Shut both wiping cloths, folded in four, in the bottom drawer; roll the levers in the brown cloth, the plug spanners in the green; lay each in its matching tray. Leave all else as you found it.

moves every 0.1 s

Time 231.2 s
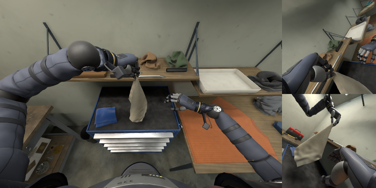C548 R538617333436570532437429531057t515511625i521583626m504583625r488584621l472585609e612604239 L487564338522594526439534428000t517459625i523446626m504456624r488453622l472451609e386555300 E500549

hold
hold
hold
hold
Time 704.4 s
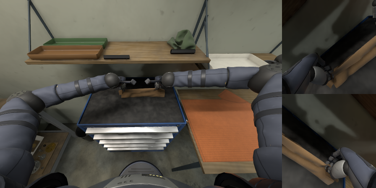C548 R523618371499599511494489599000t516543623i521557625m504555624r488552622l472553609e592544306 L464617370500599511495511401000t514464625i521451625m503452626r487453622l472451609e390568302 E500549

R501503519 L499505519
R501506519499500500500 L499507519499500500500
R501508519498500499500 L500509518498500500500
R501510518497500499500 L500510517498500500500
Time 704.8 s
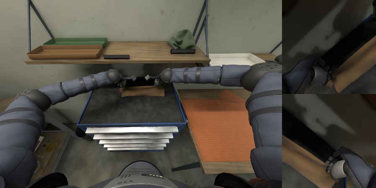C548 R523620380500600508494492599000t516543623i521557625m504555624r488552622l472553609e588545309 L464620378501600508495508400000t514464625i521451625m503452626r487453622l472451609e395569304 E500549

R500512516497500500500 L499511516497500500500
R500513513497501500500 L500513513497500500500e510499506
R500513510 L500513510498500500500e509500505
R501511507498500500500 L499510507498500500500e507503503
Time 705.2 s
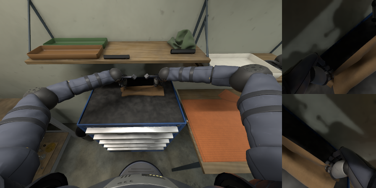C548 R523626385500600504495496600000t516543623i521557625m504555624r488552622l472553609e583549311 L464625384501600504495504400000t514464625i521451625m503452626r487453622l472451609e399569307 E500549

R501508504 L498508504
L499504502
hold
hold
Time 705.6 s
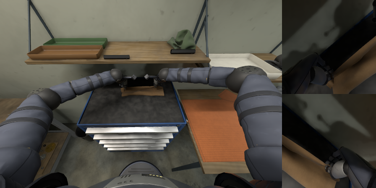C548 R523628386500600502494498600000t516543623i521557625m504555624r488552622l472553609e582550312 L464628385501600503495503400000t514464625i521451625m503452626r487453622l472451609e400570307 E500549

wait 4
R500500500
hold
hold
hold
R501502501 L500501501
R501504503501500500500 L499503503501500501500
R501506504503500500500 L499505504503500501500
